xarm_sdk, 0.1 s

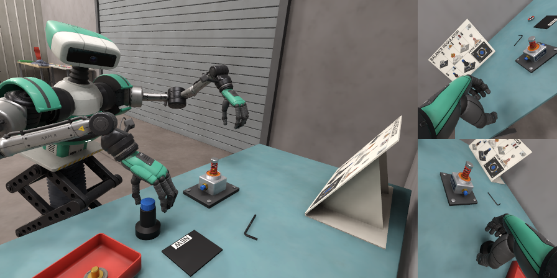R 577 -292 56, 0 0 -100, 97 26 0, 55, tips 15 11 124, 21 82 126, 4 82 125, -13 82 121, -28 85 109. L 660 175 163, 0 0 -100, -88 47 0, 45, tips 15 -17 125, 21 -76 126, 4 -76 125, -12 -76 122, -28 -79 109. Camera 849 -761 399, -27 91 -31, 95 31 7
right.set_servo_cartesian([576.8, -292.0, 56.3, -179.8, 0.0, 105.0])
right.set_gripper_position(491)
right.move_thumb(14.9, 11.4, 124.4)
right.move_index(21.0, 81.8, 125.5)
right.move_middle(3.9, 81.9, 125.2)
right.move_ring(-12.6, 82.3, 121.3)
right.move_little(-27.6, 84.8, 109.3)
left.set_servo_cartesian([660.2, 175.0, 163.2, -180.0, 0.0, -117.9])
left.set_gripper_position(394)
left.move_thumb(15.2, -16.7, 124.5)
left.move_index(21.3, -76.2, 125.6)
left.move_middle(4.2, -76.3, 125.2)
left.move_ring(-12.5, -76.4, 121.8)
left.move_little(-27.7, -79.2, 108.7)

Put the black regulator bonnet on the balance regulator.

right.set_servo_cartesian([579.5, -304.5, 57.0, -179.8, 0.0, 104.9])
right.set_gripper_position(495)
right.move_thumb(15.0, 11.1, 124.4)
right.move_index(21.0, 82.0, 125.5)
right.move_middle(4.0, 81.9, 125.2)
right.move_ring(-12.5, 82.5, 121.3)
right.move_little(-27.5, 84.7, 109.3)
left.set_gripper_position(397)
left.move_thumb(15.4, -16.8, 124.5)
left.move_index(21.3, -76.2, 125.5)
left.move_ring(-12.5, -76.5, 121.8)
